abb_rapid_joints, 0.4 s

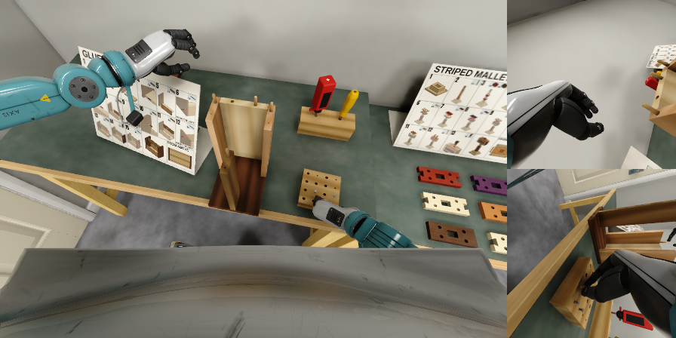R joints -20 43 -31 116 -6 -24 -22, 313 -211 854, 60 -23 -77, 36 93 0, 0, tips 15 39 125, 16 56 126, 7 44 68. L joints 71 59 -89 106 -84 -9 145, 552 148 1149, 64 -42 -65, -33 62 -71, 21, tips 15 -29 124, 21 -65 126, 4 -65 126. Torso joints 441. Base. Head 0 62. Camera 95 0 1478, 47 0 -88, 0 -100 0
T_ROB_R: MoveAbsJ [-20.0,42.6,-31.1,116.3,-5.6,-24.2,-21.9], vmax, fine, tool0;
T_ROB_R: g_MoveTo 0.0;
T_ROB_R: Set_thumb [15.0,38.8,124.7];
T_ROB_R: Set_index [16.5,56.3,126.2];
T_ROB_R: Set_middle [6.6,43.9,67.6];
T_ROB_L: MoveAbsJ [71.4,59.2,-88.7,105.5,-84.4,-8.7,144.7], vmax, fine, tool0;
T_ROB_L: g_MoveTo 20.7;
T_ROB_L: Set_thumb [14.9,-29.0,124.4];
T_ROB_L: Set_index [21.0,-64.6,125.6];
T_ROB_L: Set_middle [4.1,-64.9,125.7];
Set_torso [440.8];
Set_base [0.0,0.0,0.0];
Set_head [0.0,62.1];

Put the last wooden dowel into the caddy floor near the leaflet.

T_ROB_R: MoveAbsJ [-20.6,44.1,-30.5,119.7,-4.9,-26.7,-21.6], vmax, fine, tool0;
T_ROB_R: Set_thumb [16.0,44.9,122.7];
T_ROB_R: Set_index [17.4,47.8,124.2];
T_ROB_R: Set_middle [6.6,43.9,67.5];
T_ROB_L: g_MoveTo 20.9;
T_ROB_L: Set_thumb [14.7,-28.8,124.4];
T_ROB_L: Set_index [20.9,-64.7,125.8];
T_ROB_L: Set_middle [4.2,-64.8,125.8];
